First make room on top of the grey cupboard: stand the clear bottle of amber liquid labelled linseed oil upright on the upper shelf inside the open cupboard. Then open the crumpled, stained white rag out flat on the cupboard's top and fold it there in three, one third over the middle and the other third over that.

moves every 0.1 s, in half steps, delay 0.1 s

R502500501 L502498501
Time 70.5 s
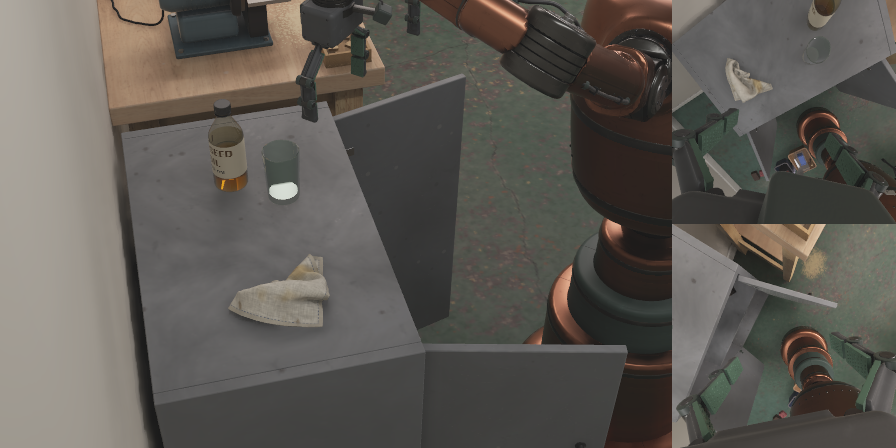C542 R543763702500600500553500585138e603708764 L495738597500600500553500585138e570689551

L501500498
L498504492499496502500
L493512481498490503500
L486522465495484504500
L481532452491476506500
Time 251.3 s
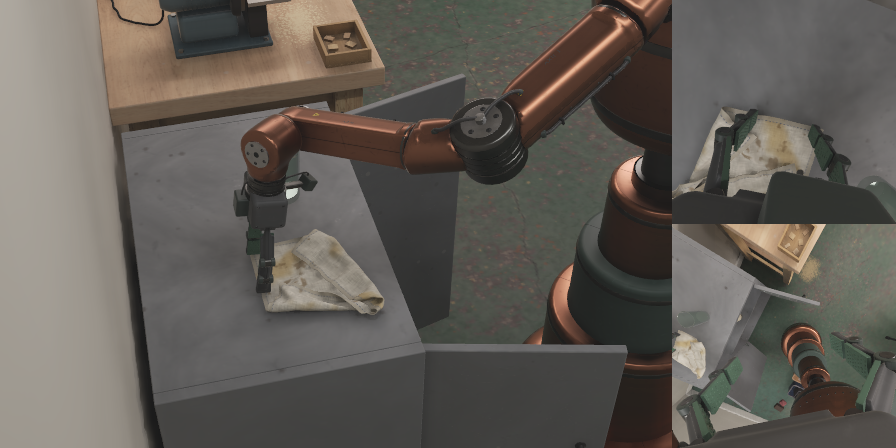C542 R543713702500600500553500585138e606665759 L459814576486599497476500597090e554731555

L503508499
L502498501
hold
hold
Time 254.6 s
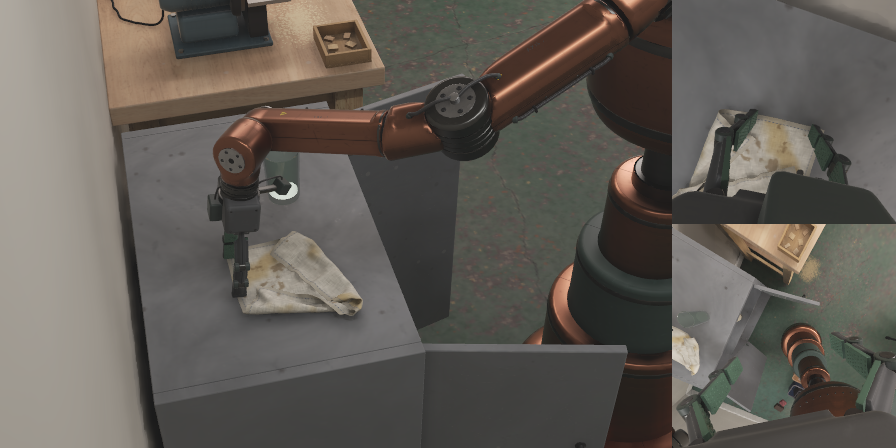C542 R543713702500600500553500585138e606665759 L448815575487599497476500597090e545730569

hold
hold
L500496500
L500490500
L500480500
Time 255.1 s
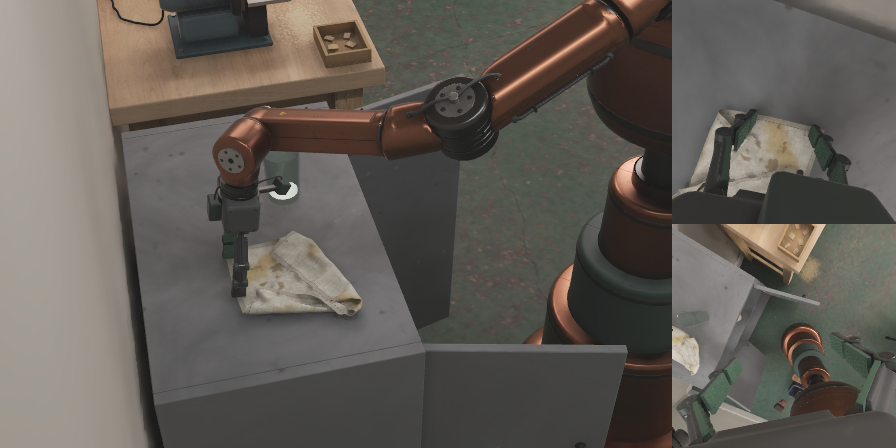C542 R543713702500600500553500585138e606665759 L448814575486599497476500597090e545730569

L502470501499500502460
L503462499500500500460
L503458499500500500460
L507460493501502498500
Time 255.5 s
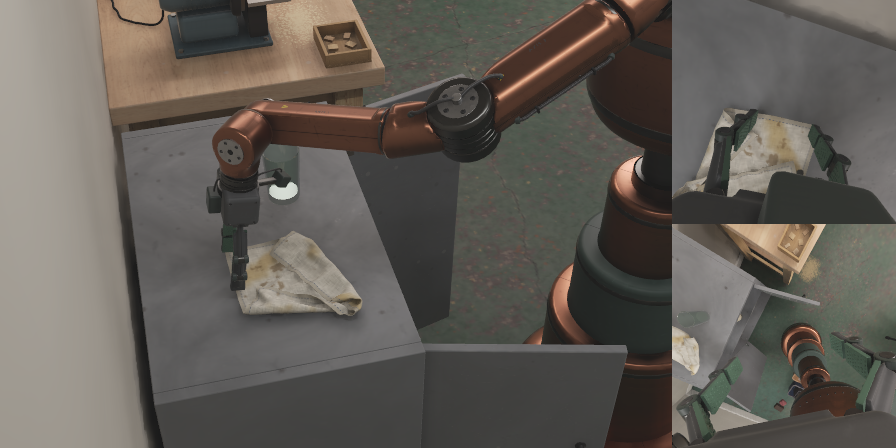C542 R543713702500600500553500585138e606665759 L448807575486599497476500597089e545728566

L516468489499506497500
L525478483499508497460
L532482480501508498460
L537488476502506497460
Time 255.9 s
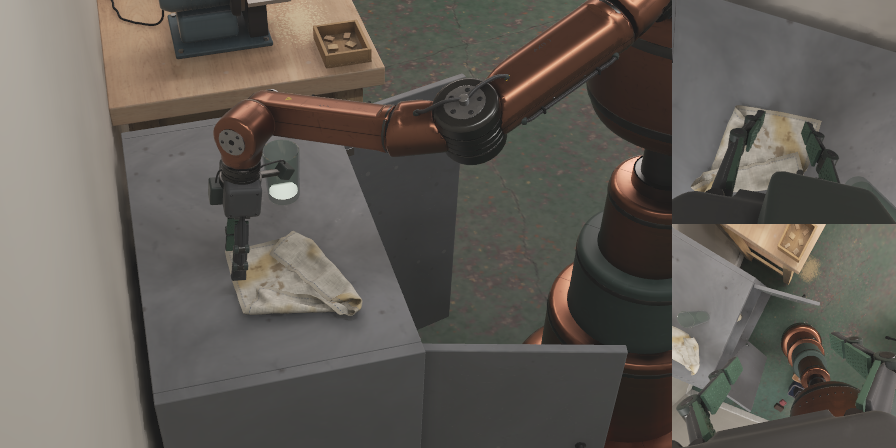C542 R543713702500600500553500585138e606665759 L452804572487599497480500598057e548726560

L535488475502506497464
L532494475500506496500
L530500474499506497500
L527510477
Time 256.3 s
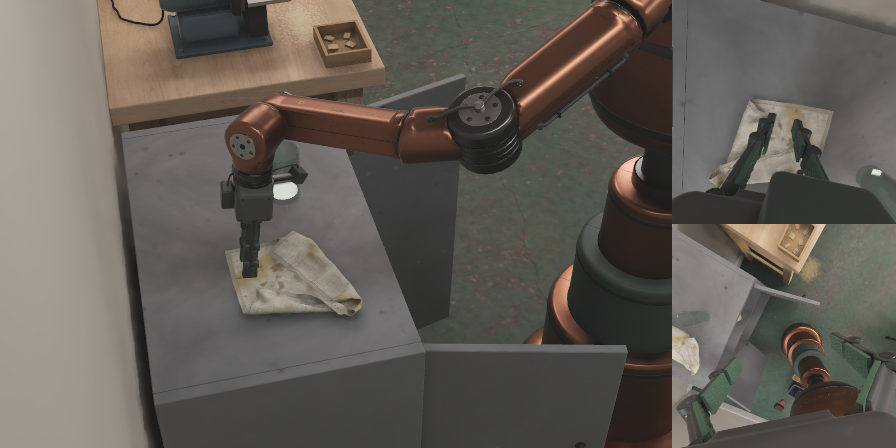C542 R543713702500600500553500585138e606665759 L457803568489599498484500599021e552724553

L523520479
L518528483
L512528484
L506524490
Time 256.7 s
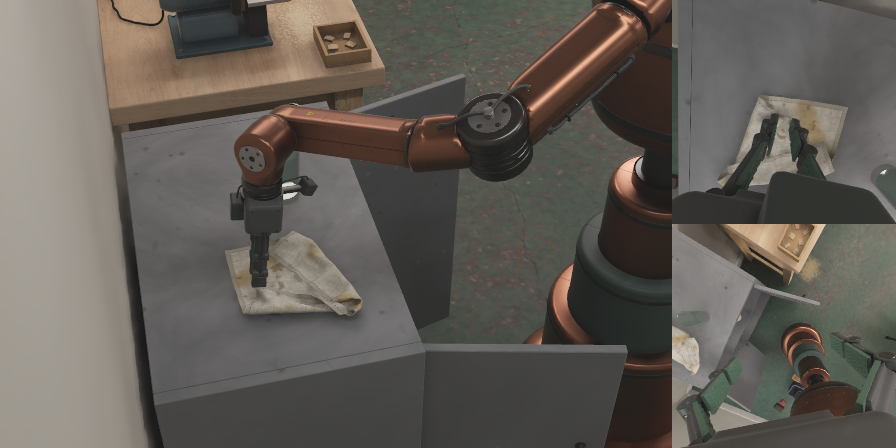C542 R543713702500600500553500585138e606665759 L460807564489599498484500599021e555725550

L504516493
hold
L501502498
hold
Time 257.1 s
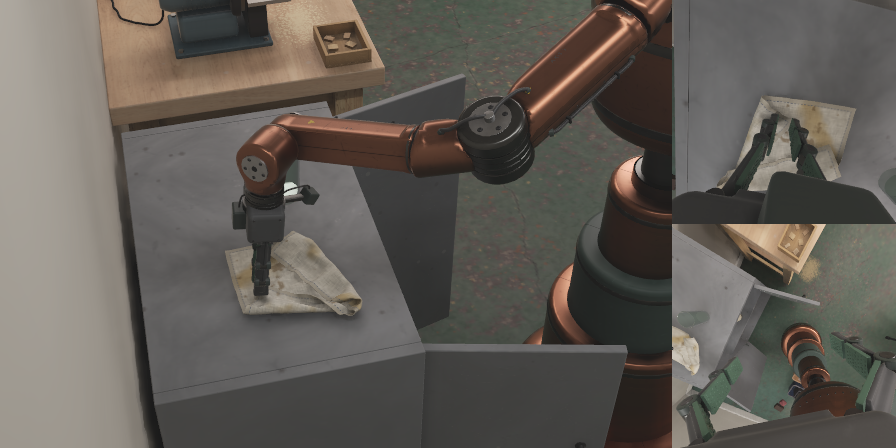C542 R543713702500600500553500585138e606665759 L461809563489599498484500599021e555726550

hold
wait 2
L503502499
L503506499
L503510499
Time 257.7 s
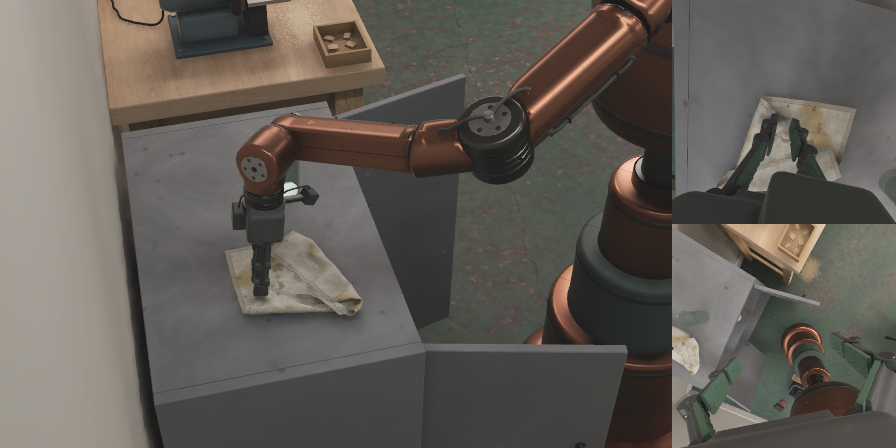C542 R543713702500600500553500585138e606665759 L461810563489599498484500599021e555727551

L502510501
L502510501
L502508501
L502508501
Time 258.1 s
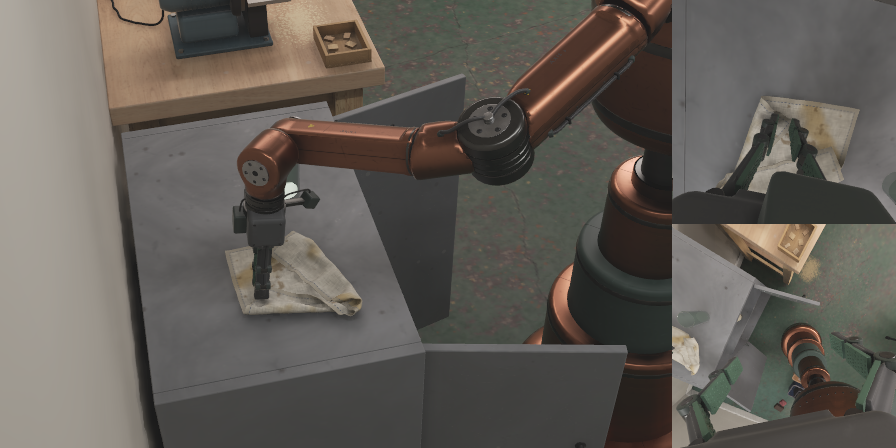C542 R543713702500600500553500585138e606665759 L461812563489599498484500599021e555728551

L502510501
L500510500
L500510500
L500508500
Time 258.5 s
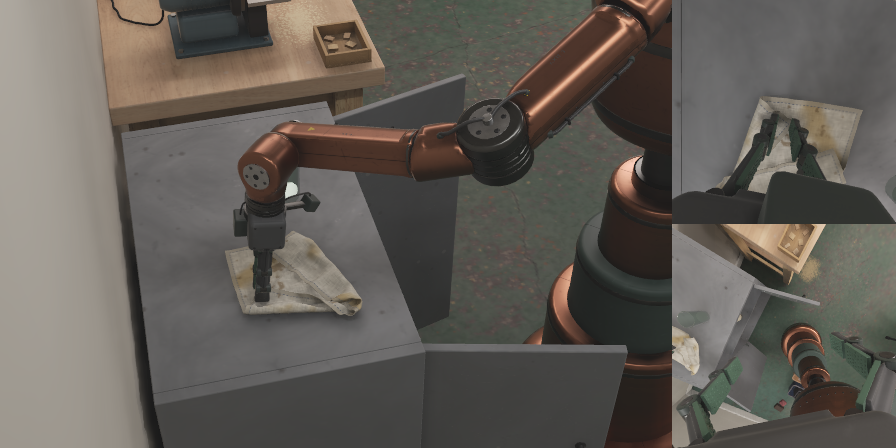C542 R543713702500600500553500585138e606665759 L461813563489599498484500599021e555728552

L502498501
hold
hold
hold
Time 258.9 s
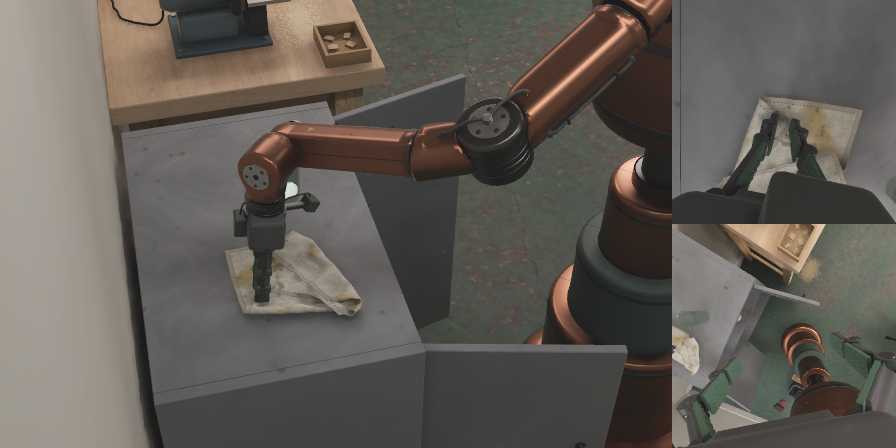C542 R543713702500600500553500585138e606665759 L461813563489599498484500599021e555728552

hold
hold
L502502501
hold
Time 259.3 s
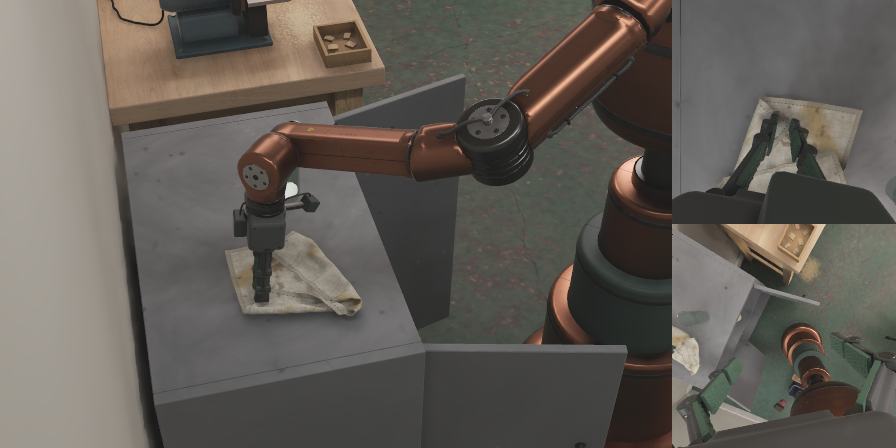C542 R543713702500600500553500585138e606665759 L461813563489599498484500599021e555728552

hold
L502502501500502500494
hold
hold
hold
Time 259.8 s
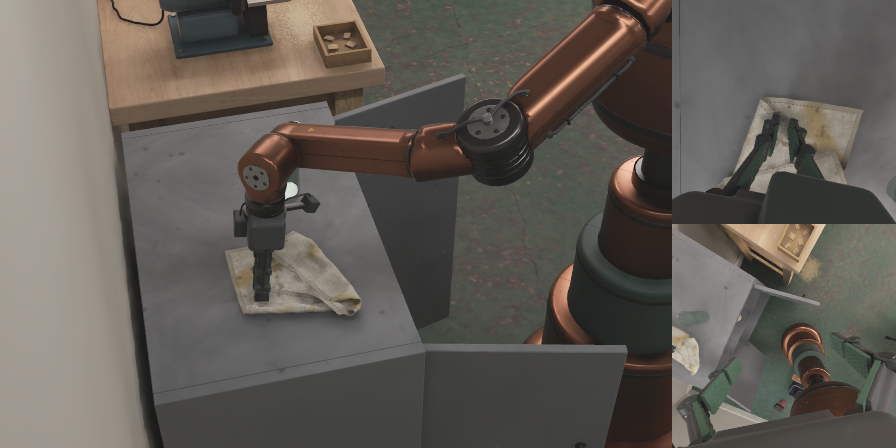C542 R543713702500600500553500585138e606665759 L461814563489599498485500599015e555728552

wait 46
L502502501500500500495
hold
hold
L501500498
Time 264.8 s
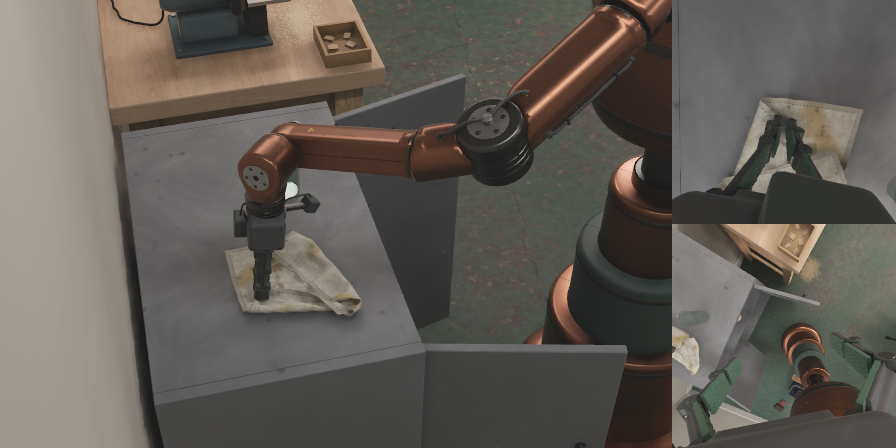C542 R543713702500600500553500585138e606665759 L461814563489599498485500599010e555729552

hold
hold
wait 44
L502500501500500500497
hold
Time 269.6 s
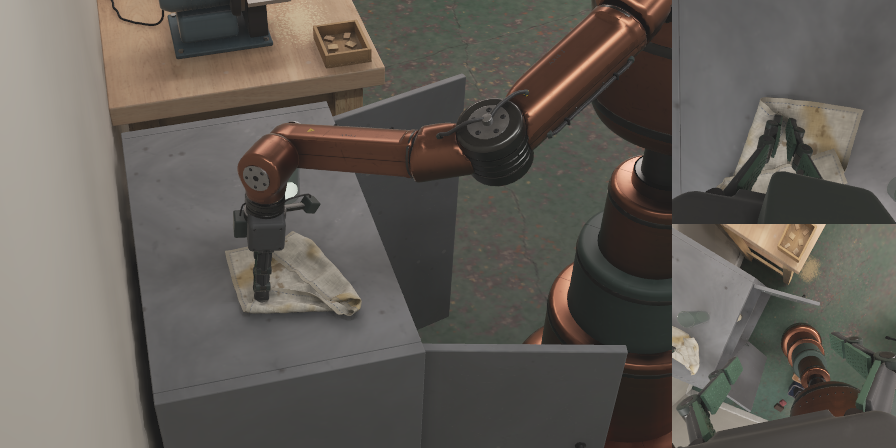C542 R543713702500600500553500585138e606665759 L461814563489599498485500599009e555729552

hold
hold
hold
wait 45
L500500500500500500495
